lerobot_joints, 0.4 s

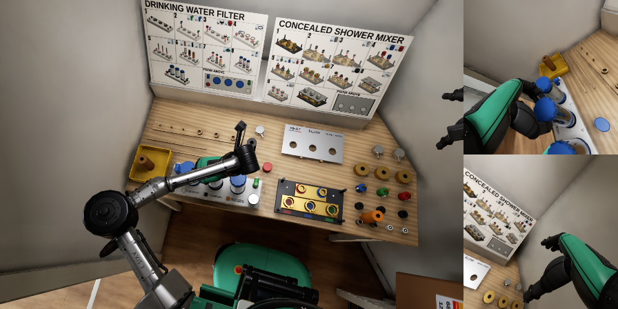R joints -31 138 48 94 94 -54 49, 586 -208 465, 21 0 -98, 98 0 21, 96, tips 15 -12 123, 21 106 124, 4 106 125, -13 107 122, -28 104 102. L joints 97 60 -102 115 73 -116 154, 398 317 197, 0 0 -100, 20 -98 0, 47, tips 16 -15 124, 24 -78 125, 6 -77 125, -10 -43 56, -22 -42 51. Torso joints 330. Base. Camera 204 191 1023, 30 9 -95, 25 -97 -1
{"right_j1.pos": -30.6, "right_j2.pos": 137.7, "right_j3.pos": 48.4, "right_j4.pos": 94.3, "right_j5.pos": 93.8, "right_j6.pos": -53.5, "right_j7.pos": 48.5, "right_grip.pos": 100, "right_thumb_x.pos": 15.0, "right_thumb_y.pos": -12.0, "right_thumb_z.pos": 123.1, "right_index_x.pos": 21.1, "right_index_y.pos": 105.7, "right_index_z.pos": 124.2, "right_middle_x.pos": 4.0, "right_middle_y.pos": 106.2, "right_middle_z.pos": 125.3, "right_ring_x.pos": -12.5, "right_ring_y.pos": 106.7, "right_ring_z.pos": 121.6, "right_little_x.pos": -28.2, "right_little_y.pos": 104.4, "right_little_z.pos": 102.2, "left_j1.pos": 97.1, "left_j2.pos": 60.4, "left_j3.pos": -101.7, "left_j4.pos": 115.5, "left_j5.pos": 73.2, "left_j6.pos": -115.6, "left_j7.pos": 154.0, "left_grip.pos": 49, "left_thumb_x.pos": 16.0, "left_thumb_y.pos": -15.3, "left_thumb_z.pos": 124.5, "left_index_x.pos": 24.1, "left_index_y.pos": -78.3, "left_index_z.pos": 125.3, "left_middle_x.pos": 5.5, "left_middle_y.pos": -77.3, "left_middle_z.pos": 125.2, "left_ring_x.pos": -9.9, "left_ring_y.pos": -43.0, "left_ring_z.pos": 55.9, "left_little_x.pos": -21.7, "left_little_y.pos": -41.9, "left_little_z.pos": 50.7, "t1.pos": 329.5, "forward.pos": 0.0, "left.pos": 0.0, "turn_left.pos": 0.0}

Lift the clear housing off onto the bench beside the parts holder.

{"right_j1.pos": -30.7, "right_j2.pos": 137.8, "right_j3.pos": 48.4, "right_j4.pos": 94.2, "right_j5.pos": 93.8, "right_j6.pos": -53.5, "right_j7.pos": 48.5, "right_grip.pos": 100, "right_thumb_x.pos": 14.9, "right_thumb_y.pos": -11.9, "right_thumb_z.pos": 123.1, "right_index_x.pos": 21.1, "right_index_y.pos": 105.6, "right_index_z.pos": 124.3, "right_middle_x.pos": 3.9, "right_middle_y.pos": 106.2, "right_middle_z.pos": 125.3, "right_ring_x.pos": -12.6, "right_ring_y.pos": 106.7, "right_ring_z.pos": 121.6, "right_little_x.pos": -28.2, "right_little_y.pos": 104.3, "right_little_z.pos": 102.2, "left_j1.pos": 111.2, "left_j2.pos": 64.2, "left_j3.pos": -106.0, "left_j4.pos": 122.0, "left_j5.pos": 73.3, "left_j6.pos": -115.3, "left_j7.pos": 137.8, "left_grip.pos": 34, "left_thumb_x.pos": 19.0, "left_thumb_y.pos": -55.3, "left_thumb_z.pos": 112.5, "left_index_x.pos": 21.3, "left_index_y.pos": -58.0, "left_index_z.pos": 121.3, "left_middle_x.pos": 5.8, "left_middle_y.pos": -59.5, "left_middle_z.pos": 120.1, "left_ring_x.pos": -10.2, "left_ring_y.pos": -42.5, "left_ring_z.pos": 56.2, "left_little_x.pos": -21.1, "left_little_y.pos": -41.3, "left_little_z.pos": 50.9, "t1.pos": 329.4, "forward.pos": 0.1, "left.pos": 0.0, "turn_left.pos": 0.0}
